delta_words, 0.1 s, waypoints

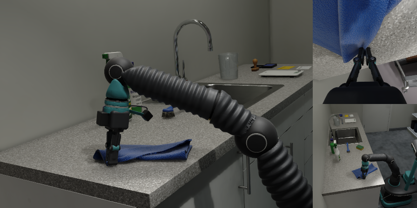R -148 353 1005, -18 98 -10, 49 0 -87, 4. Camera 1282, -2 21 98, 100 8 0

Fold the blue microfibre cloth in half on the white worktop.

R up 40 away 30 tipnear 9 cw 10 tipleft 3 close 4
